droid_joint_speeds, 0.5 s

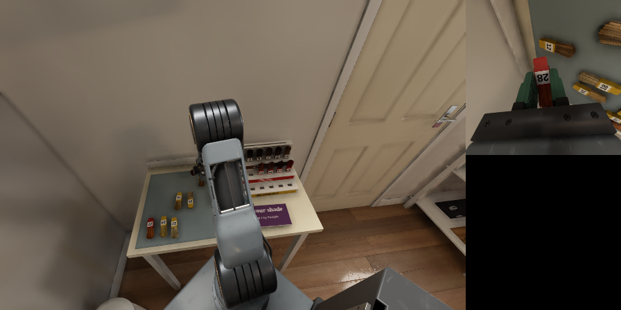R joints 31 33 122 144 15 -55, 489 -227 118, 58 -18 -79, -69 41 -60, 23. Torso joints 592. Base. Head -48 44. Camera -5 106 783, 48 -53 -70, -74 -67 0

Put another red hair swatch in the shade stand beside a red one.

[0.49, -0.13, 0.40, 0.10, 0.67, 0.90, 0.85, 0.000, 0.000, 0.000, 0.000, 0.00, 0.00]
